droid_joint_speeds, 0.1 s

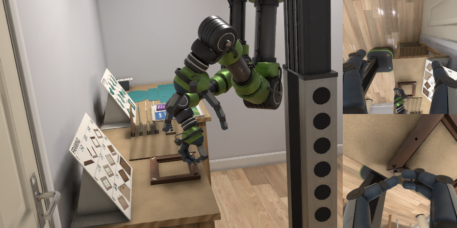R joints -37 -1 85 35 -88 82, 339 39 854, 5 -6 -100, 67 -74 8, 5, tips 0 -11 129, 12 11 131, -12 11 131. L joints 54 6 129 37 -108 138, 358 497 1157, 2 2 -100, 99 -14 2, 126, tips 0 75 145, 12 -74 147, -12 -74 147. Torso joints 792. Base. Camera 446 1558 1502, -3 -96 -28, -99 6 -11

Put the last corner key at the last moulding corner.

[-0.02, 0.01, 0.01, 0.00, 0.00, 0.02, 1.00, 0.000, 0.000, 0.000, 0.000, 0.000, 0.000, 0.000, 0.000, 0.000, 0.00, 0.00, 0.00, 0.00, 0.00, 0.00, 0.00, 0.000, 0.000, 0.000, 0.000, 0.000, 0.000, 0.000, 0.000, 0.000, 0.000, 0.000, 0.000, 0.00]
